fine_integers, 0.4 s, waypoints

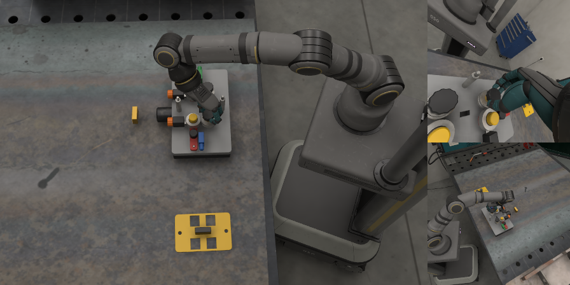R 434 202 103, 0 0 -100, -93 36 0, 23, tips 12 21 104, 21 57 105, 5 57 105. Base. Camera 216 764 1215, 14 -40 -91, -93 -36 1
43380,20234,10338,17791,-25858,21,2350,1237,2076,10448,2054,5661,10546,470,5710,10530,0,0,0

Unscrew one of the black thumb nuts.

43439,20224,10302,10622,-29516,43,2840,1297,1796,10463,2049,5906,10547,472,6037,10550,12,2,0
